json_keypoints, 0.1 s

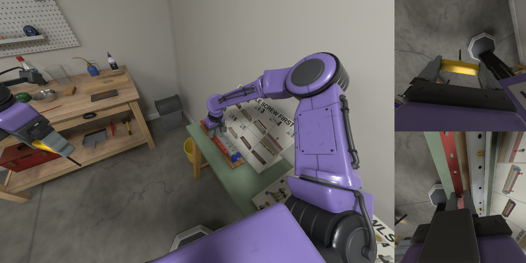R 535 -271 111, 0 0 -100, 15 -99 0, 19. L 424 247 412, 0 0 -100, -58 -82 0, 83. Base. Camera 123 -25 689, 61 -22 -76, -35 -94 0
{"right": {"points": [535.8, -270.0, 231.4, 532.5, -251.3, 111.3, 538.3, -289.7, 111.4]}, "left": {"points": [423.8, 247.0, 531.7, 394.5, 204.9, 411.6, 453.8, 289.1, 411.7]}, "base": [0.0, 0.0, 0.000]}

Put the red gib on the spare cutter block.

{"right": {"points": [531.8, -297.3, 227.6, 529.5, -287.6, 107.6, 532.5, -307.8, 107.6]}, "left": {"points": [423.8, 245.5, 532.1, 397.3, 207.5, 412.0, 451.0, 283.8, 412.3]}, "base": [0.1, 0.0, 0.000]}
